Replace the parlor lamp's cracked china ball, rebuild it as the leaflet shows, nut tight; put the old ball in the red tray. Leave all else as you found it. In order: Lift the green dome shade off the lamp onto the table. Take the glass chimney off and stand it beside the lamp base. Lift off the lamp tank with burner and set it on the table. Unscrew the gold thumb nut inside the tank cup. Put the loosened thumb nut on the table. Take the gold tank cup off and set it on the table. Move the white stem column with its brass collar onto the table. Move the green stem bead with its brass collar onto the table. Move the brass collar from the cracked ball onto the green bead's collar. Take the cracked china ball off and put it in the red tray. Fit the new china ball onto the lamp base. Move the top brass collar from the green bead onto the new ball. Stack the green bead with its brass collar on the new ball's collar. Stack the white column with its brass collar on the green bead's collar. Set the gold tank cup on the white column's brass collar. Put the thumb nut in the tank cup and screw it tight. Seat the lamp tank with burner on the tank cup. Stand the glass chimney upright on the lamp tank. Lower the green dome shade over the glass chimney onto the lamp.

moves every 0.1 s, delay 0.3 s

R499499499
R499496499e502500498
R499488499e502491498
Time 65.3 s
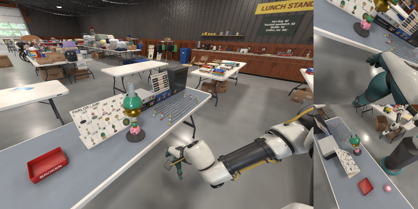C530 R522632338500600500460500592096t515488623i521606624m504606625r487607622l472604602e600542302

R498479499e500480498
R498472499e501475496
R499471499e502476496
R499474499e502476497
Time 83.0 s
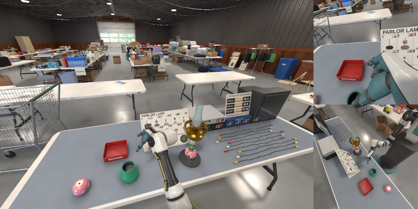C528 R474628378429570497495499600066t515490624i515599626m506543574r490540565l479539559e526634286

R515441500501514500500
R515441500500514500500
R515440500500514501500
R517442501500514501500
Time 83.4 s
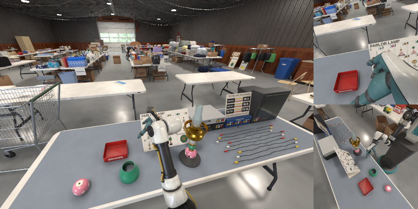C528 R481605379428569512515498599066t515490624i515599626m506543574r490540566l479539559e521629292

R520443501501515500500
R527447502501516500500
R535454503501517500500
R545466506500517501500
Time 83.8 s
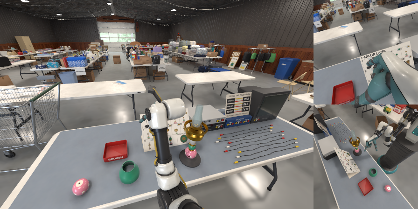C528 R488582380431568526533498594066t515490624i515599626m506543574r490540566l479539559e514619303

R552477507500517501500
R556488508501516501500
R557494508501515500500
R557498508501514500500
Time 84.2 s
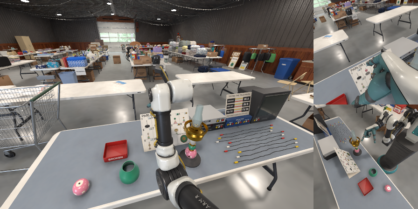C528 R499566382437567539551498586066t515490624i515599626m506543574r490540566l479539559e515608313

R557498507500514500500
R556498507500515500500
R556500508501515501500
R554507508501516501500
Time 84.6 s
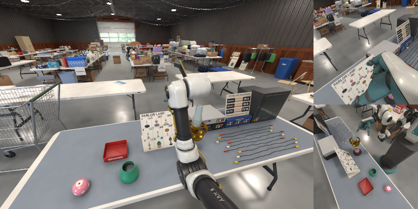C528 R524562387447566553570498571066t515490624i515599626m506543574r490540566l479539559e535607318

R552517507501517501500
R543530506501518500500
R534540504501518500500
R521547502500516500500
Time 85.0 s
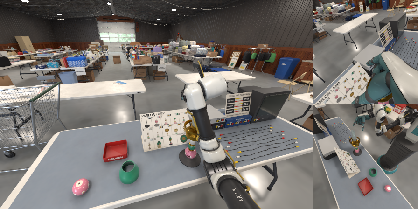C528 R547563391459566563583499556066t515490624i515599626m506543574r490540566l479539559e560606316

R513549501500514501500
R506542500500511501500
R504530500501508500500
R501515499
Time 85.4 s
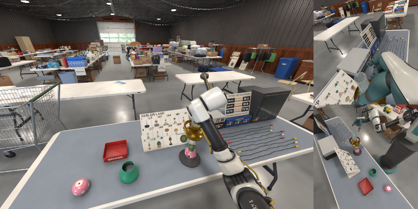C528 R562578394474565572594499535066t515490624i515599626m506543574r490540566l479539559e572611306

R500505499500502500500
hold
hold
hold
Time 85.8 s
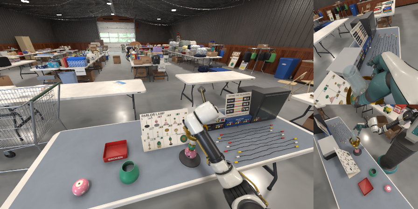C528 R565592394482564574597500524066t515490624i515599626m506543574r490540566l479539559e572618300

hold
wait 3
R497504507t501514501i500491500
R495511515
R494516519t500512500i500492499
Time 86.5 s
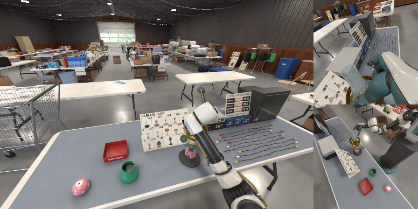C528 R565592394482564574597500523066t515490624i515599626m506543574r490540566l479539559e571618300

R494514517t500502500i500500499
R496508510t500506500i500495500r500500499
R498502503t500504500i500496500r499500500
Rt500507500i500493500r500500499
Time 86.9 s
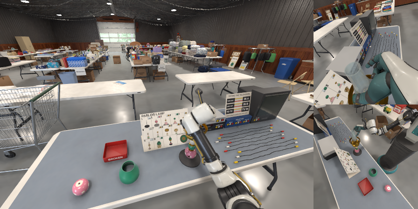C528 R563596399482564574597500523048t516504625i515590626m506543574r490540566l479539559e566620301

Rt500501500i500499500r500500501
Rt500507500i500492500m500500499r500500499l500500499
Rt500498500i500502500m500500501r500500501l500499500
Rt500502500i500496500
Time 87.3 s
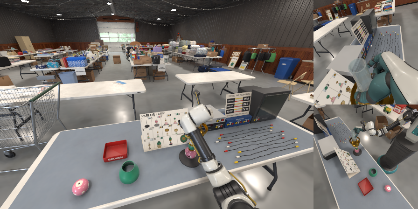C528 R563599402482564574597500523041t515509625i515585626m506543574r490540566l479539559e564620301

Rt500510500i500488500
Rt500510500i500489500l501500500
Rt500510500
Rt500501499i500496499m500500499r500500499
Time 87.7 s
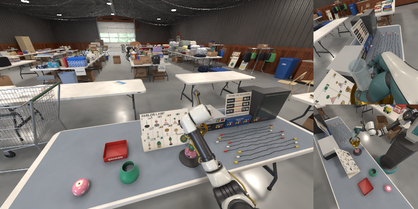C528 R563599402482564574597500523037t515511625i515583626m506543574r490540566l478539559e564620301

Rt500506498i501490498m500500497r500500497l500501498
Rt501512497i502484496l500500497
Rt501515497m500500497r500500497
R499496498t501516497i502484496m500500497r500500497l501500497
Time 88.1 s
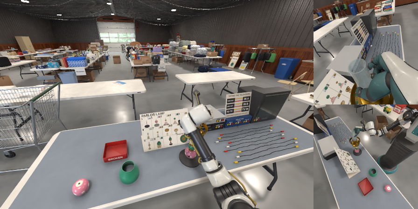C528 R563599402482564574597500523026t515518625i515574626m506543574r490540566l479539559e564620301

R499487498i501485497m500500497r500500497
R499475499m500500497r500500497l501501498
R496464499m500500497r500500497l500500498
R489460498
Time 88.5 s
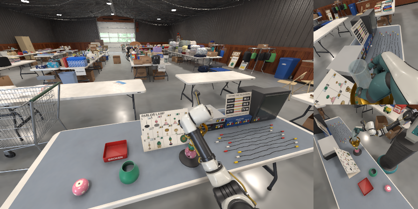C528 R563599402482564574597500523024t515518624i516571625m506543570r490540562l479539556e564620301

R475470496i502484496m500500497r500501497l500501498
R460485494500501500500
R448499493
R442506494m500501498r499501499l500501499
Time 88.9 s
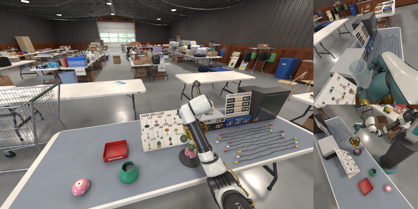C528 R561587402482564574597500523024t515518624i515572625m506543567r490540559l479539553e559616307

R442514495500502500500
R446524496
R457537498501502500500m500501499r500501499
R470548501
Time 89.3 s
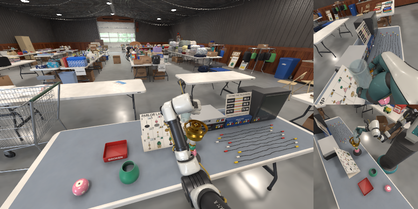C528 R541586400483565574598500522024t515518624i515571625m506544564r490541557l479541551e536618309

R484556504500501500500
R495558505500501500500
R500559506500501500500
R501559506501501500500
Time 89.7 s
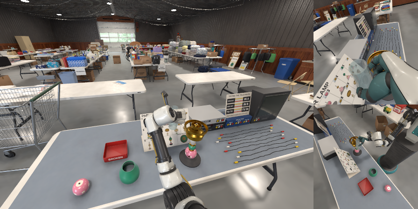C528 R526602400485564575598500520025t515518624i515571625m506545562r490542556l478541551e520623301

R500558506501501500500
R500559505500501500500
R501558506500501500500
R501559506500502500500
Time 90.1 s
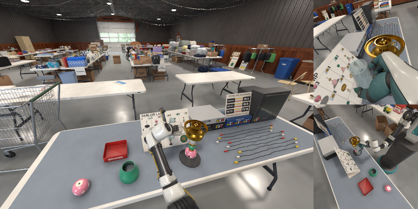C528 R525626403487564575598499518025t515518624i515571625m506545562r490542556l478541551e523629293

R501559506
R501558506
R501553504500501500500
R500546501
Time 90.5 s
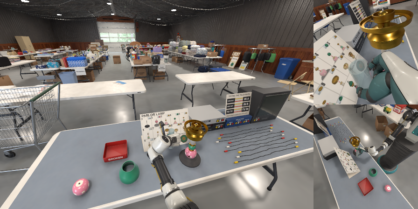C528 R526647406488564576599499516025t515518624i515571625m506545562r490542556l478541551e525632289

R500533499
R500521499
R500508499
hold
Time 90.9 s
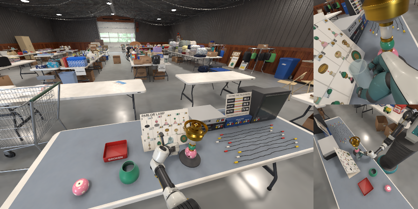C528 R526669408489564576599499515025t515518624i515571625m506545562r490542556l478541551e526631291

hold
hold
hold
Rt501508499i501492499
Rt499500500i499500500
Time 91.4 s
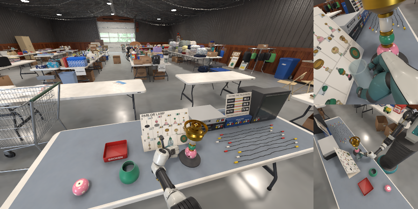C528 R526675408489564576599499515025t515518624i515571625m506545562r490542556l478541551e526630293

R499497498t500498500i500502500
R500494497t500496500i500504500
R500486494t500490500i501511500m500499503r500499502l500499502
R501475491t500482500i500520500m500499506r500497503l501497503
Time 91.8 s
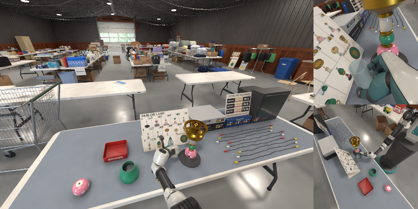C528 R526675408489564576599499515027t515517624i515573625m506545562r490542556l478541551e526630293

R501462486t500486500r500499506l500498505
R502451481500499500500m500500506r500499504
R502445476499497499500i500502500m500500506r500500503l500500502
R502444473497494498500r500500502l501500502
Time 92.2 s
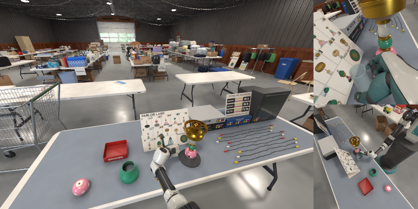C528 R526669406489565576599500515048t515504624i515589626m506544567r490540559l479539553e526632290

R501443471495491496500m500500503r500500502
R500443470493489496500t500501500r500500502
R500444470493489495500r500500502l500500502
R500445470493489495500r500500502
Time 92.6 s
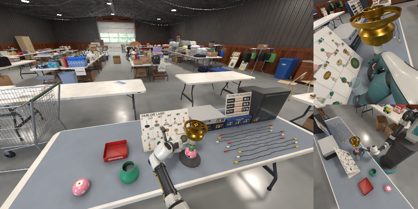C528 R527648397486567573598499520055t515499624i515594626m506544573r490540563l479539557e528636282

R500445470493489496500
R500444470492488496500
R503446473492487495500
R509447478492486494500
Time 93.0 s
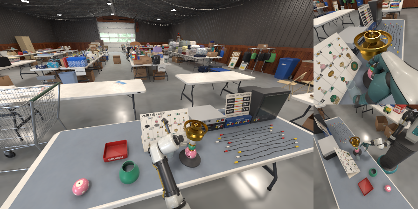C528 R527627385480574564594496535054t515500624i515594626m506544574r490540566l479539559e528638279

R519458492491485494500
R529471506491485495500
R538487520491486495500
R543498529492487495500
